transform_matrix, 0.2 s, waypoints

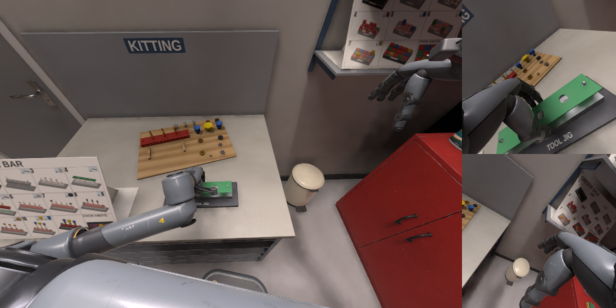R 521 -295 1266, 0 0 -100, 100 0 0, 96, tips 17 -13 122, 29 106 123, 6 107 125, -18 107 121. L 419 187 921, 1 -2 -100, -97 -23 0, 47, tips 17 -14 124, 26 -78 125, 6 -78 124, -13 -41 62. Base. Head 10 50. Camera 126 13 1499, 63 11 -77, 17 -98 0
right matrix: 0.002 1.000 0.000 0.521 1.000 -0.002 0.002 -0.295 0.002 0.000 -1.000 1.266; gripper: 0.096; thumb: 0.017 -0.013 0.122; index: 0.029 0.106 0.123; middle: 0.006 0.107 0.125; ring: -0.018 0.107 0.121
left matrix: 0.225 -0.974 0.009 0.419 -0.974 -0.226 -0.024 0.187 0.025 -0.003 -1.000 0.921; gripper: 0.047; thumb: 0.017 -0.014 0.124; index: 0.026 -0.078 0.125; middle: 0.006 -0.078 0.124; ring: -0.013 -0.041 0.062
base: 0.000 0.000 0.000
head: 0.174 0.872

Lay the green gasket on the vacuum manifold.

left matrix: 0.226 -0.974 0.009 0.418 -0.974 -0.226 -0.024 0.187 0.025 -0.003 -1.000 0.903; gripper: 0.032; thumb: 0.018 -0.019 0.123; index: 0.026 -0.076 0.125; middle: 0.006 -0.076 0.124
